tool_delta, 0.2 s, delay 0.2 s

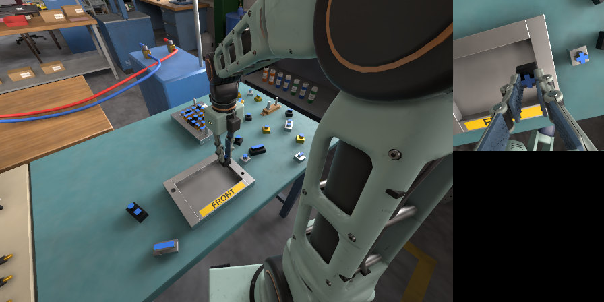R -5 439 409, 1 100 0, 78 0 63, 19. Base. Camera 542, 0 72 69, 100 0 0

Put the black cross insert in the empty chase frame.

R500500503500500500490
